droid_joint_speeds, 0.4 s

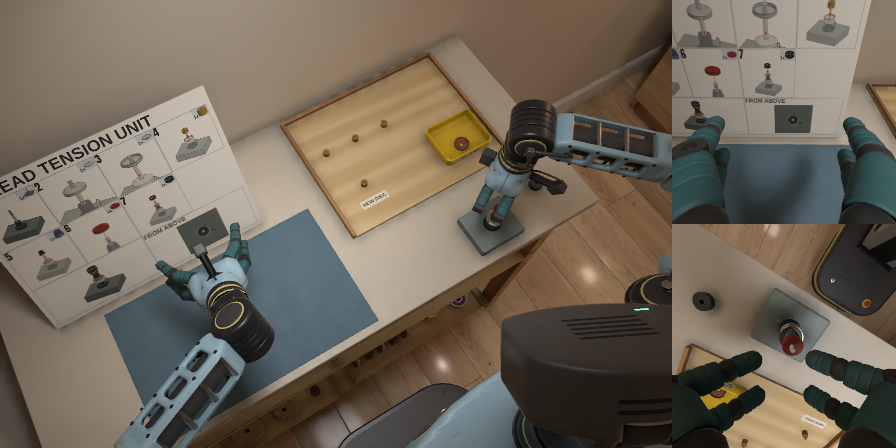R joints 53 72 -55 124 -100 95 107, 390 -284 100, 0 0 -100, -51 86 0, 34, tips 19 -25 109, 19 25 110, -19 25 110, -19 -25 110. L joints 72 69 -87 132 -159 66 -10, 530 222 151, 82 0 -57, 0 -100 0, 112, tips 19 66 131, 19 -66 131, -19 -66 131, -19 66 131. Torso joints 622. Base. Camera 109 214 1062, 36 -21 -91, -50 -86 0

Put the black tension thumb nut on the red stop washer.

[-0.07, 0.20, 0.03, -0.29, 0.06, -0.14, -0.44, 0.70, 0.000, 0.000, 0.000, 0.000, 0.000, 0.000, 0.000, 0.000, 0.000, 0.000, 0.000, 0.000, 0.00, 0.00, 0.00, 0.00, 0.00, 0.00, 0.00, 0.00, 0.000, 0.000, 0.000, 0.000, 0.000, 0.000, 0.000, 0.000, 0.000, 0.000, 0.000, 0.000, 0.000, 0.000, 0.000, 0.000]
